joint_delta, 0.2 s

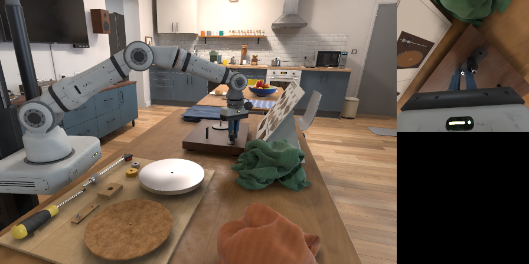R joints -13 55 55 0 70 69, 753 158 61, 0 0 -100, -83 -56 0, 12. Torso joints 405. Base. Camera 649 -790 401, -4 94 -33, 100 5 2

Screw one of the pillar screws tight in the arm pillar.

R500501499500500499495 B500500500
